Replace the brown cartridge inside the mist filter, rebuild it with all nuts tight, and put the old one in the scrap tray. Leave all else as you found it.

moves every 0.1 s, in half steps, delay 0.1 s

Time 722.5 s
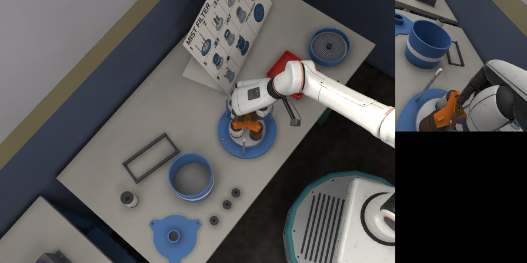C571 R509827368499600501400499499010t521544676i522588678m509562605r486557594l470556584e607727301

Rt500506498i501494497m500500496r500501497l500501497
Rt501510498i502491497m500499495r500500496l501500496
Rm500500495r500500496l501501496
R501498498i501492498m500500495r500500496l501501496
Rm500500496r500500496
Rm500500496r500501496l500501497
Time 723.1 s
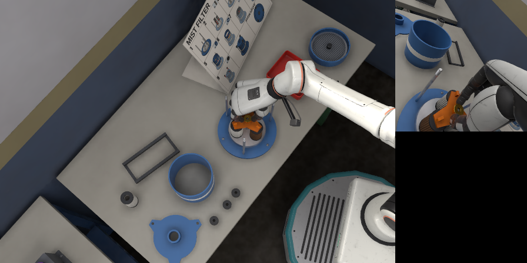C571 R509827368499600502400499499008t522545676i522587678m509562598r486557587l470557578e607727301

Rm500500496r500501496l500501497
hold
Rm500500496r500501496l500501497
Rm500500496r500501496l500501497
hold
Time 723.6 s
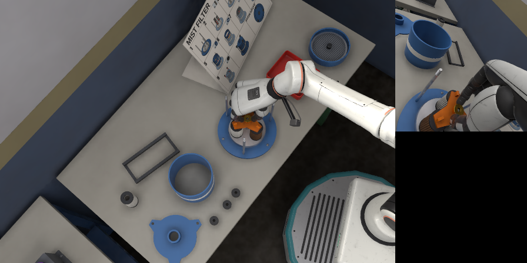C571 R509827368499600502400499499008t521545676i522587678m509562592r486559582l470559574e607727301

Rm500501497r499502498l500501498
hold
hold
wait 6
R500498500499492502500
R500498500499476502500
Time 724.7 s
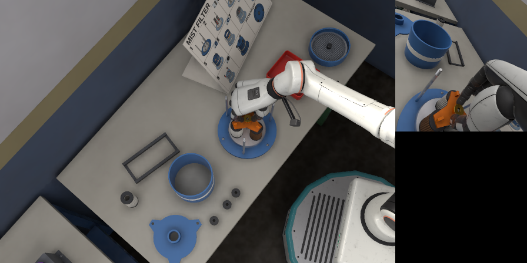C571 R509827368499600502400499498009t521545676i522587678m509563589r486560580l469560572e607727302

R502498501500466500500
R502498501500464500500
R500498500498464499500
R500500500498462499500
R502500501500462500500
